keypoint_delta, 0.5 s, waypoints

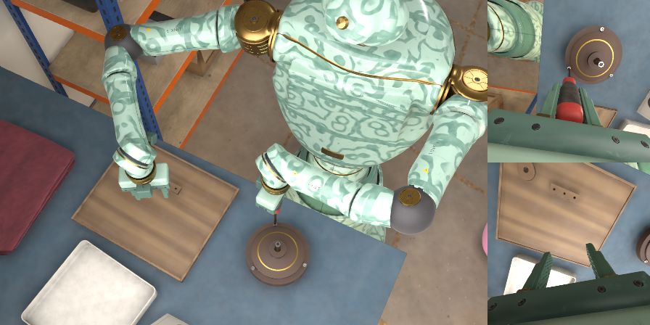R -275 1356 579, 0 100 0, 100 0 6, 58. L 27 1354 549, -1 100 0, -49 -1 -87, 29. Base. Camera 1545, -3 90 44, 100 4 0

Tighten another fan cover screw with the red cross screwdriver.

R500500500 L499501499488499550516499454 B500500500
